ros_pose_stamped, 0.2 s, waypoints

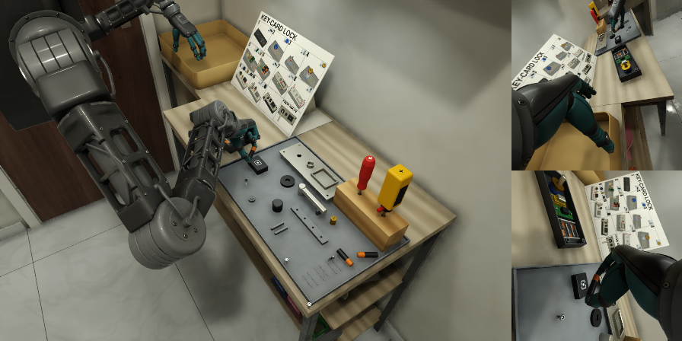R 429 -201 85, 28 -28 -92, 74 67 2, 29, tips 16 15 124, 15 75 125, 6 45 63, -10 43 55. L 474 336 153, 0 -1 -100, -42 91 -1, 96, tips 15 12 123, 21 -106 124, 4 -106 125, -13 -107 122. Base. Camera 33 -870 783, 37 60 -71, 85 -53 -1
right_pose: {position: {x: 0.4286, y: -0.2012, z: 0.0847}, orientation: {x: 0.400, y: 0.894, z: -0.074, w: 0.187}}
right_gripper: {position: 0.0293}
right_thumb: {thumb_x: 0.0162, thumb_y: 0.0152, thumb_z: 0.1244}
right_index: {index_x: 0.0145, index_y: 0.0745, index_z: 0.1250}
right_middle: {middle_x: 0.0062, middle_y: 0.0446, middle_z: 0.0631}
right_ring: {ring_x: -0.0100, ring_y: 0.0435, ring_z: 0.0555}
left_pose: {position: {x: 0.4735, y: 0.3356, z: 0.1531}, orientation: {x: -0.216, y: 0.976, z: -0.004, w: 0.001}}
left_gripper: {position: 0.0960}
left_thumb: {thumb_x: 0.0151, thumb_y: 0.0120, thumb_z: 0.1231}
left_index: {index_x: 0.0211, index_y: -0.1057, index_z: 0.1242}
left_middle: {middle_x: 0.0040, middle_y: -0.1062, middle_z: 0.1253}
left_ring: {ring_x: -0.0125, ring_y: -0.1069, ring_z: 0.1215}
base: {forward: 0.0000, left: 0.0000, turn_left: 0.000}

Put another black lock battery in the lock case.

right_pose: {position: {x: 0.4336, y: -0.1736, z: 0.0816}, orientation: {x: 0.324, y: 0.922, z: -0.061, w: 0.202}}
right_gripper: {position: 0.0138}
right_thumb: {thumb_x: 0.0173, thumb_y: 0.0333, thumb_z: 0.1213}
right_index: {index_x: 0.0166, index_y: 0.0576, index_z: 0.1220}
left_pose: {position: {x: 0.4735, y: 0.3353, z: 0.1529}, orientation: {x: -0.216, y: 0.976, z: -0.005, w: 0.001}}
base: {forward: -0.0001, left: 0.0000, turn_left: 0.000}
